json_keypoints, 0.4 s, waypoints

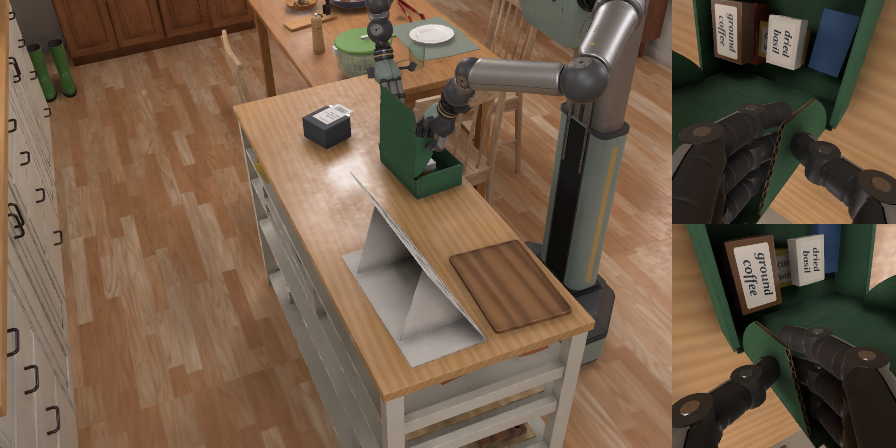R 527 -133 180, 8 49 -87, -2 87 49, 0, tips 0 -11 144, 23 5 146, 0 6 146, -23 8 146. L 512 72 180, 15 -47 -87, -11 87 -49, 0, tips 0 13 144, 23 -4 146, 0 -5 145, -23 -5 146. Base. Camera 1268 1581 1259, -23 -74 -63, -93 35 -7
{"right": {"points": [517.8, -191.5, 284.9, 527.3, -141.9, 175.6, 527.0, -124.4, 185.3], "thumb": [0.0, -10.9, 143.7], "index": [23.0, 5.0, 146.0], "middle": [0.0, 6.1, 145.9], "ring": [-23.0, 7.5, 146.1]}, "left": {"points": [493.9, 128.7, 284.0, 510.7, 80.9, 174.8, 512.9, 63.2, 184.7], "thumb": [0.0, 12.8, 143.6], "index": [23.0, -3.9, 145.7], "middle": [0.0, -5.3, 145.3], "ring": [-23.0, -5.4, 146.1]}, "base": [0.0, 0.0, 0.000]}

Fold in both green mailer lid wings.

{"right": {"points": [434.2, -199.1, 230.3, 488.7, -143.3, 138.6, 483.9, -126.4, 148.2], "thumb": [0.0, -2.0, 140.0], "index": [23.0, -1.4, 142.9], "middle": [0.0, 0.0, 142.8], "ring": [-23.0, 3.7, 144.5]}, "left": {"points": [409.5, 123.7, 231.4, 471.1, 75.5, 139.9, 468.8, 58.2, 149.6], "thumb": [0.0, 5.5, 140.8], "index": [23.0, 1.4, 143.0], "middle": [0.0, -2.0, 144.1], "ring": [-23.0, -1.0, 144.3]}, "base": [0.4, -0.1, 0.000]}
